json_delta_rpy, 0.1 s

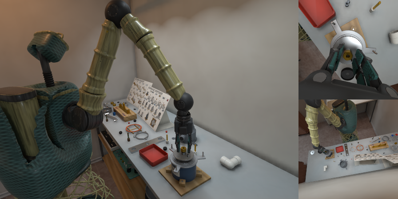R 217 -689 173, 0 0 -100, 27 -96 0, 37. Base. Camera -473 -921 667, 82 48 -32, 49 -87 -7

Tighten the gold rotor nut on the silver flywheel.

{"arm": {"position": {"x": 0.5, "y": -0.1, "z": 0.6}, "rotation": {"roll": 0.1, "pitch": 0.0, "yaw": 11.3}}}
